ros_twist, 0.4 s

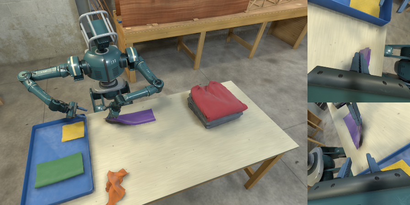R 295 -221 930, 0 76 -65, 90 -28 -33, 45. L 363 -59 905, -21 -45 -87, -98 7 20, 3. Base. Camera 1320 -39 1938, -68 23 -70, 32 95 0

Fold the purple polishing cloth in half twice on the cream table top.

right_twist: {linear: {x: 0.000, y: 0.000, z: 0.000}, angular: {x: 0.00, y: 0.00, z: 0.00}}
right_gripper: {position: 0.045}
left_twist: {linear: {x: 0.000, y: 0.000, z: 0.004}, angular: {x: -0.02, y: 0.01, z: 0.02}}
left_gripper: {position: 0.000}
cmd_vel: {linear: {x: 0.000, y: 0.000}, angular: {z: 0.000}}
